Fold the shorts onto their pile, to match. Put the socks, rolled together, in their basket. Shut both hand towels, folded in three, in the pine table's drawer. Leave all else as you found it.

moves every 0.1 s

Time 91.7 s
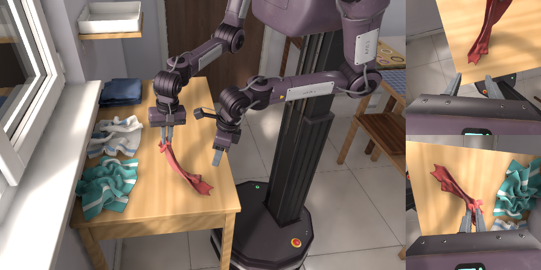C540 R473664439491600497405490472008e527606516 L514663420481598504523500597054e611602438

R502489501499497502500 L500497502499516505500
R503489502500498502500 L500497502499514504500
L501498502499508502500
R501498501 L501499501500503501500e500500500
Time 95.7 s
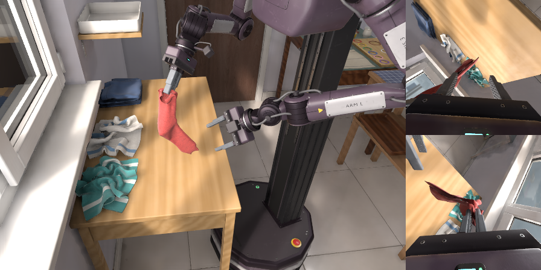C540 R476622447464575445457434439008e538605549 L510657437426563522532562429071e630587399

R500491502497496503500e505500500 L499499502488510508500
R501492502496496503500e504500501 L499500501489509508500
R501492502496495502500e503500501 L499500501489509508500
R500491503496495502500e502499501 L499499502489509508505
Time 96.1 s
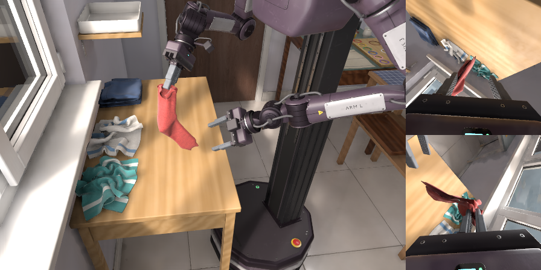C540 R476618447466571438463429439008e540605549 L510657438421558522513551415076e629587396

R501491502496496502500e501499502 L499498502489509508503
R502492502496496502500e500500503 L499499501489510508500
R501492502497496502500e500499504 L499500501489510508500
R501492502497495503500e500498504 L498500501489509508500
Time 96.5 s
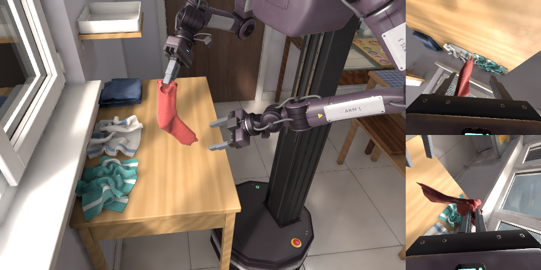C540 R476615448467566433469425441008e540605550 L509657438418552525495536407074e627587393

R501492502496495503500e500499505 L498500500489509508500
R502493503496496502500e499499505 L498499501489509508500
R501493503496496502500e499498505 L498499501489509508503
R500493502496496502500 L498500501489509508500
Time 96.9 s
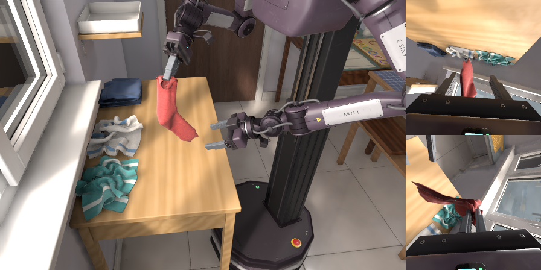C540 R476612449470561427476421444008e541604553 L508657438416547528478518404074e625587391

R500493502497496502500 L498500500489509508500
R500494502497496502500 L499499500491508507500
R501495501 L500499500494505505500
R501497501499499501500 L500499501497503502500
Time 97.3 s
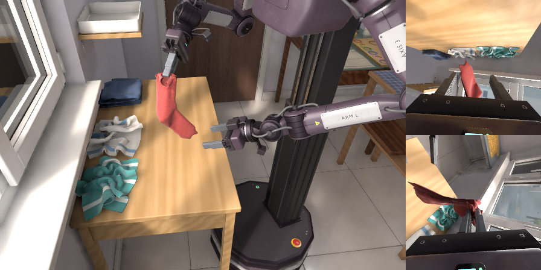C540 R476610449472558423480418446008e540604554 L507657438415543531468504405074e623587388

R501498501
hold
hold
hold
